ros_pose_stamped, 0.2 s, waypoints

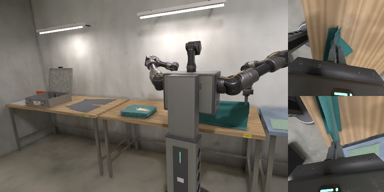R 428 -323 209, -2 0 -100, 100 -2 -2, 4. L 443 293 223, -2 1 -100, 100 -2 -2, 5. Base. Camera -1199 -413 646, 82 53 -23, 54 -84 -6
right_pose: {position: {x: 0.4277, y: -0.3229, z: 0.2094}, orientation: {x: -0.713, y: -0.701, z: 0.009, w: 0.006}}
right_gripper: {position: 0.0043}
left_pose: {position: {x: 0.4430, y: 0.2933, z: 0.2229}, orientation: {x: -0.715, y: -0.699, z: 0.005, w: 0.009}}
left_gripper: {position: 0.0050}
base: {forward: 0.0000, left: 0.0000, turn_left: 0.000}

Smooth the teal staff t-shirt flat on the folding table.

right_pose: {position: {x: 0.4420, y: -0.3232, z: 0.1933}, orientation: {x: -0.714, y: -0.700, z: 0.011, w: 0.007}}
right_gripper: {position: 0.0000}
left_pose: {position: {x: 0.4583, y: 0.2931, z: 0.2058}, orientation: {x: -0.715, y: -0.699, z: 0.009, w: 0.012}}
left_gripper: {position: 0.0062}
base: {forward: 0.0000, left: 0.0000, turn_left: -0.001}
